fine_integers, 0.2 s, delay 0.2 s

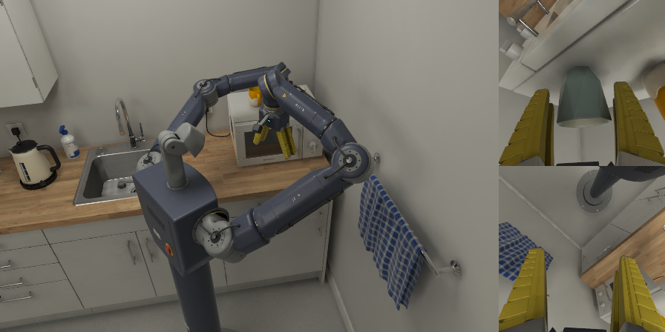R 351 -101 1403, 0 0 -100, -16 99 0, 110. L 832 362 1231, 43 26 -86, -51 86 0, 99. Camera -364 -940 2176, 46 64 -61, 79 -61 -5
35126,-10112,140278,2455,-31313,-31,11012,83163,36167,123126,-6925,25319,1945,9870

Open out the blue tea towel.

35135,-10110,140226,2384,-31284,-113,11014,81013,34827,127633,-6947,25374,1917,9853
